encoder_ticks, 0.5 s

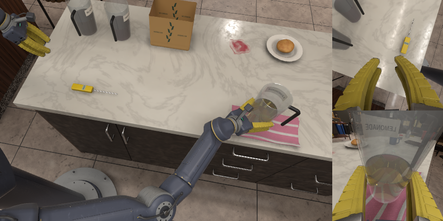R joints 52 28 -44 54 -6 -34 -103, 932 -442 84, 94 -25 -25, -26 -97 0, 97. L joints 120 81 -123 144 93 -73 -121, 424 335 193, 42 -22 -88, -47 -88 0, 37. Camera 347 -480 922, 32 33 -89, 75 -66 2
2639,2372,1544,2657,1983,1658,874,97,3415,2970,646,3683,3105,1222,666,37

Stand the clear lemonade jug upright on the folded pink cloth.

2680,2313,1573,2460,1811,1747,965,88,3416,2971,646,3683,3106,1222,665,36
